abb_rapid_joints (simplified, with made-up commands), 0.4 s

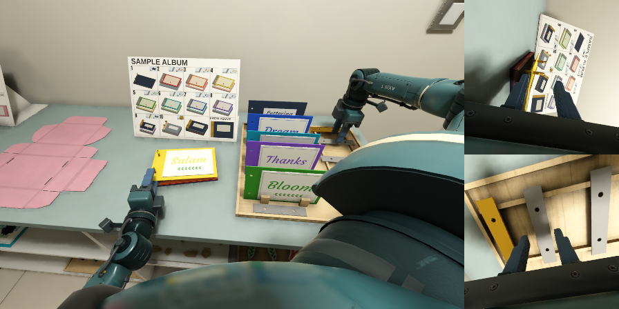R joints 57 91 -72 63 -83 77 -77, 314 -694 51, 0 0 -100, -76 65 0, 41. L joints 26 17 -64 99 -43 -38 -21, 514 -60 52, 88 -47 -9, 4 -13 99, 41. Torso joints 354. Base. Head -36 44. Camera 96 -48 486, 58 -42 -70, -59 -81 0
T_ROB_R: MoveAbsJ [57.1,90.6,-72.3,63.4,-82.9,76.8,-77.2], v10, fine, tool0;
T_ROB_R: g_MoveTo 41.0;
T_ROB_L: MoveAbsJ [26.3,17.1,-64.4,98.9,-43.5,-37.6,-20.9], v10, fine, tool0;
T_ROB_L: g_MoveTo 41.2;
Set_torso [354.3];
Set_base [0.0,0.0,0.0];
Set_head [-35.9,44.0];

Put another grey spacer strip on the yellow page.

T_ROB_R: MoveAbsJ [55.9,90.1,-73.6,63.0,-81.8,74.5,-77.4], v40, fine, tool0;
T_ROB_L: MoveAbsJ [27.2,25.6,-66.2,113.9,-29.9,-47.4,-27.6], v150, fine, tool0;
T_ROB_L: g_MoveTo 35.2;
Set_base [-0.3,-0.1,0.0];
